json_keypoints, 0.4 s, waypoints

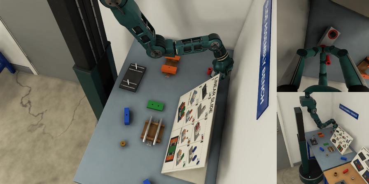R 533 152 70, 0 0 -100, -99 12 0, 8, tips 0 -13 153, 10 6 153, -11 6 153. Base. Camera 490 -681 1128, -25 48 -84, 92 38 -6
{"arm": {"points": [533.5, 151.1, 189.9, 547.1, 150.0, 69.9, 519.2, 153.4, 69.9], "thumb": [0.0, -12.6, 152.7], "index": [10.5, 6.1, 152.8], "middle": [-10.8, 6.2, 152.7]}, "base": [0.0, 0.0, 0.000]}

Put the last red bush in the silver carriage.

{"arm": {"points": [484.8, 211.5, 196.3, 519.4, 216.6, 76.3, 450.3, 207.0, 76.3], "thumb": [0.0, -32.8, 152.5], "index": [28.8, 16.6, 152.5], "middle": [-28.8, 16.4, 152.7]}, "base": [-0.1, 0.0, 0.000]}
